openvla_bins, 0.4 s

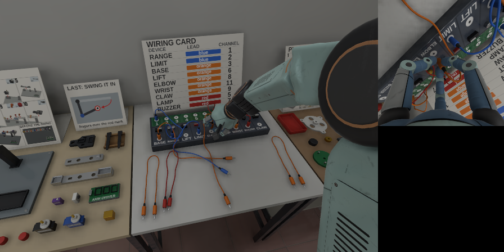R 94 -5 725, -29 28 91, -49 -87 11, 13, tips 0 -19 146, 11 3 143, -13 4 145. Base. Camera 598, 0 -70 -72

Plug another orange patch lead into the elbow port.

129 132 134 129 126 128 0 128 128 128 128 128 128 128 128 128 128 128 128
